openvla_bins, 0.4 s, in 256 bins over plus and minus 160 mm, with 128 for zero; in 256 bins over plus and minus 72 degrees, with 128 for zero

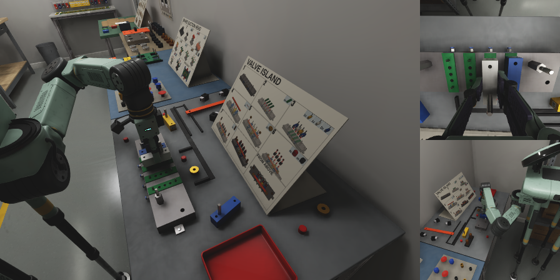R -167 41 647, 7 76 64, -40 -57 72, 26. Base. Camera 517, -6 -77 -64

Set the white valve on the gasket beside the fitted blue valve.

127 130 129 128 128 129 44 128 128 128
